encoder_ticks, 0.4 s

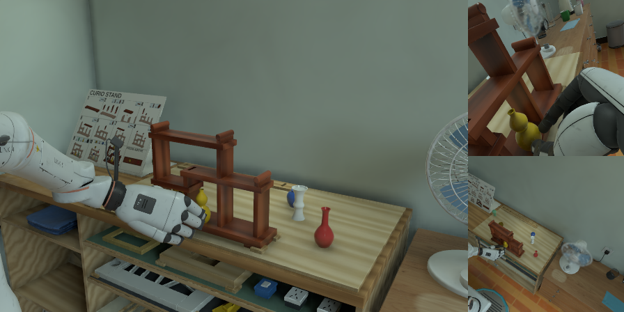R joints -34 -10 131 -94 77 159, 574 61 62, 82 0 -57, 0 -100 0, 3, tips 21 48 176, 23 82 177, 9 62 105, -14 57 93, -30 56 84. Torso joints 256. Base. Camera -153 -505 475, 82 51 -28, 53 -85 0
1666,1934,3536,984,2926,3857,3,21,48,176,23,82,177,9,62,105,-14,57,93,-30,56,84,256,0,0,2048

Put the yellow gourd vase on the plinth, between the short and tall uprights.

1676,1948,3522,983,2916,3858,0,22,53,175,23,79,176,9,62,100,-14,57,90,-29,56,80,256,0,0,2048
